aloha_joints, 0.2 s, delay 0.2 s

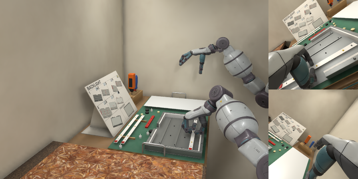R joints 18 31 29 124 46 -82 -6, 585 -482 274, 37 3 -93, 92 8 38, 119, tips 21 -14 152, 30 130 154, 6 130 155. L joints 33 27 -54 124 2 -96 59, 514 12 22, 0 2 -100, -100 -4 0, 0, tips 24 -43 133, 27 -73 135, 9 -54 85. Torso joints 553. Base. Camera 444 1195 599, 30 -91 -28, -95 -31 -1
[0.581, 0.467, -0.942, 2.160, 0.040, -1.672, 1.038, 0.00, 0.024, -0.043, 0.133, 0.027, -0.073, 0.135, 0.009, -0.054, 0.085, 0.306, 0.542, 0.504, 2.171, 0.803, -1.431, -0.109, 1.00, 0.021, -0.014, 0.152, 0.030, 0.130, 0.154, 0.006, 0.130, 0.155, 0.553, 0.000, 0.000, 0.000]

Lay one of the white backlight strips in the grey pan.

[0.593, 0.468, -0.942, 2.171, 0.054, -1.689, 1.039, 0.00, 0.024, -0.046, 0.132, 0.027, -0.070, 0.134, 0.009, -0.054, 0.085, 0.305, 0.541, 0.503, 2.169, 0.801, -1.430, -0.110, 1.00, 0.021, -0.013, 0.152, 0.030, 0.130, 0.154, 0.006, 0.130, 0.155, 0.554, 0.000, 0.000, 0.000]
